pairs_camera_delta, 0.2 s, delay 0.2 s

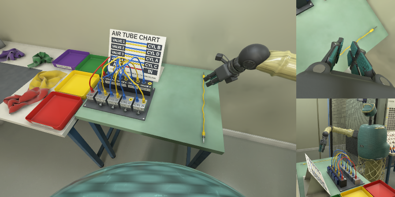R 318 -93 694, -20 22 95, 92 -30 26, 24. Camera 1445, 0 -65 -76

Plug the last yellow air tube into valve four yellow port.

position x=+17 y=-25 z=+44 rotation rx=+7.3 ry=+6.4 rz=+11.2
